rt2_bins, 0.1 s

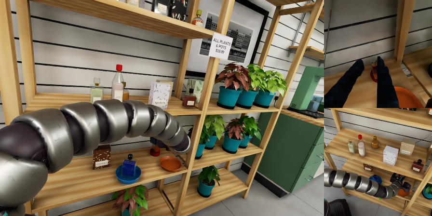R 879 -61 694, 76 52 -40, 57 -82 1, 50. Camera -34 -264 1200, 93 23 -30, 28 -95 15

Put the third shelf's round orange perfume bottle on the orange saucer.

0 113 120 137 128 129 130 146
